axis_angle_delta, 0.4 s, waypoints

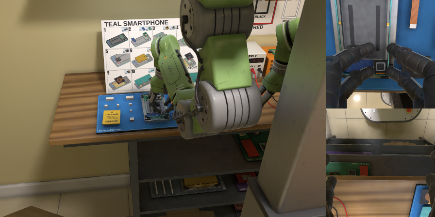R 237 -81 139, 0 0 -100, 0 100 0, 126, tips 18 -74 147, 18 74 147, -18 74 147, -18 -74 147. L 456 223 49, 17 -1 -99, -4 -100 0, 15, tips 18 15 147, 18 -15 147, -18 -16 146, -18 16 146. Camera -478 405 691, 81 -16 -56, -18 -98 2

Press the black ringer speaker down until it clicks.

right position: 0.0 0.0 0.0
left position: 0.0 -0.1 0.6; thumb: 0.0 0.0 0.0; index: 0.0 0.1 0.0; middle: 0.0 0.0 0.0; ring: 0.0 0.0 0.0
